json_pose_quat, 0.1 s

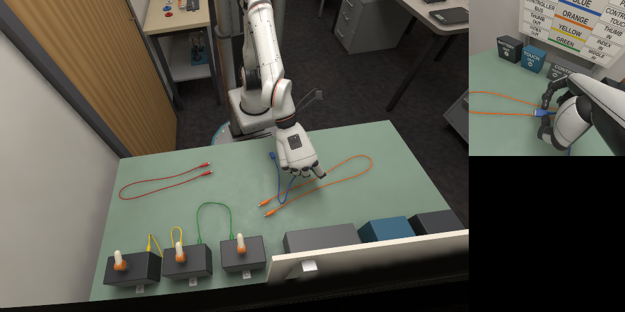R 598 14 62, 4 29 -96, 99 -15 0, 2, tips 24 49 155, 36 79 157, 9 64 89, -14 61 79, -31 60 72. Base. Camera 927 -282 748, -56 8 -82, 27 96 -9
{"arm": {"position": [0.598, 0.014, 0.062], "rotation": [0.099, -0.749, -0.646, -0.112], "gripper": 0.002, "thumb": [0.024, 0.049, 0.155], "index": [0.036, 0.079, 0.157], "middle": [0.009, 0.064, 0.089], "ring": [-0.014, 0.061, 0.079], "little": [-0.031, 0.060, 0.072]}, "base": [0.000, 0.000, 0.000]}

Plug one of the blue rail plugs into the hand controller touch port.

{"arm": {"position": [0.611, 0.015, 0.063], "rotation": [0.085, -0.799, -0.582, -0.123], "gripper": 0.000, "thumb": [0.027, 0.068, 0.145], "index": [0.030, 0.063, 0.147], "ring": [-0.015, 0.061, 0.079]}}
